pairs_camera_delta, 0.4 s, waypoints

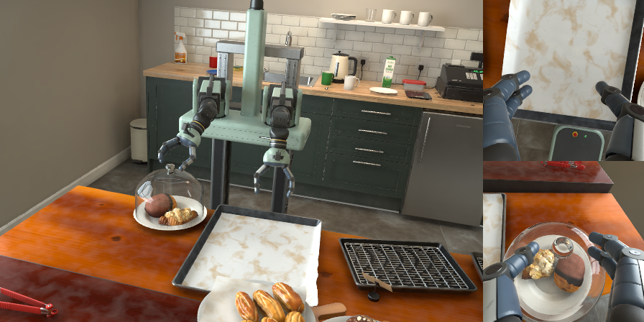R -247 5 1571, -48 77 -43, -87 -38 31, 70, tips 0 -44 146, 12 43 147, -12 43 147. L 109 104 1506, -10 99 -6, -99 -10 8, 92, tips 0 55 146, 12 -54 147, -12 -54 147. Camera 811, 6 -93 -36

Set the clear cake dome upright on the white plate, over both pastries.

R: position x=+31 y=-60 z=+21 rotation rx=+7.5 ry=+8.0 rz=-6.8 grip=+18 thumb thumb_x=+0 thumb_y=-10 thumb_z=+0 index index_x=+0 index_y=+10 index_z=+0 middle middle_x=+0 middle_y=+10 middle_z=+0 | L: position x=+0 y=+0 z=+0 thumb thumb_x=+0 thumb_y=+0 thumb_z=+0 index index_x=+0 index_y=-1 index_z=+0 middle middle_x=+0 middle_y=+0 middle_z=+0
